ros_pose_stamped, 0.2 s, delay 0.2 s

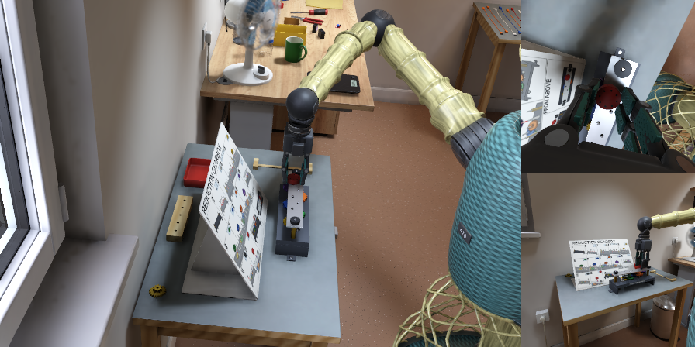R 551 -354 133, 0 0 -100, -96 27 0, 37. Camera 1021 1068 1123, -21 -81 -55, -98 21 7
pose: {position: {x: 0.5511, y: -0.3539, z: 0.1328}, orientation: {x: 0.606, y: -0.795, z: -0.001, w: 0.001}}
gripper: {position: 0.0371}

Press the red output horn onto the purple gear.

pose: {position: {x: 0.5519, y: -0.3535, z: 0.1301}, orientation: {x: 0.606, y: -0.795, z: -0.002, w: -0.001}}
gripper: {position: 0.0000}
